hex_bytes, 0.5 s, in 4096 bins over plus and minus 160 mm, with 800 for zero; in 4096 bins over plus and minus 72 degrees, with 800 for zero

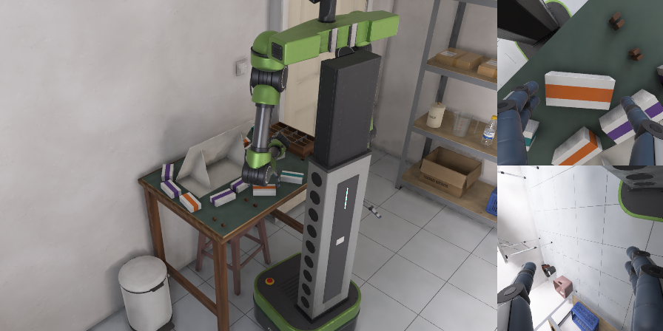R 579 1491 1770, 50 75 -42, -57 66 50, 126, tips 0 -75 146, 12 74 147, -12 74 147. L 69 1306 1812, 0 100 -3, -100 0 0, 120, tips 0 69 145, 12 -68 147, -12 -68 147. Base. Camera 2168, 0 55 83, 100 0 0

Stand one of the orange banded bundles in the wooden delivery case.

7FC6C769180080080000080080080080080080080080080080B8036198008008000C9800800800800800800800800800800800800
